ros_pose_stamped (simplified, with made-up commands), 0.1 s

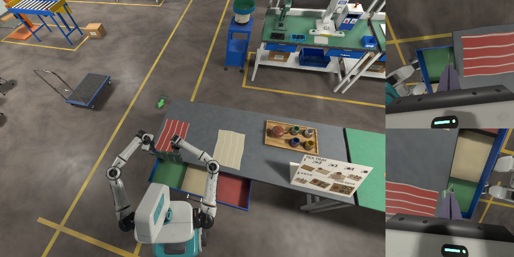R 521 -59 1001, 2 5 -100, -97 24 0, 2. L 571 158 993, -1 -5 -100, 96 -27 0, 3. Base. Camera -20 -254 2284, 52 6 -85, -2 -100 -8
right_pose: {position: {x: 0.5212, y: -0.0586, z: 1.0005}, orientation: {x: -0.616, y: 0.788, z: 0.014, w: 0.021}}
right_gripper: {position: 0.0025}
left_pose: {position: {x: 0.5713, y: 0.1580, z: 0.9932}, orientation: {x: 0.796, y: 0.604, z: -0.022, w: 0.018}}
left_gripper: {position: 0.0025}
base: {forward: 0.0000, left: 0.0000, turn_left: 0.000}

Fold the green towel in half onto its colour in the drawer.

right_pose: {position: {x: 0.5097, y: -0.0492, z: 0.9867}, orientation: {x: -0.596, y: 0.802, z: 0.013, w: 0.021}}
right_gripper: {position: 0.0000}
left_pose: {position: {x: 0.5719, y: 0.1635, z: 0.9725}, orientation: {x: 0.804, y: 0.595, z: -0.021, w: 0.014}}
left_gripper: {position: 0.0000}
base: {forward: 0.0001, left: -0.0001, turn_left: 0.000}
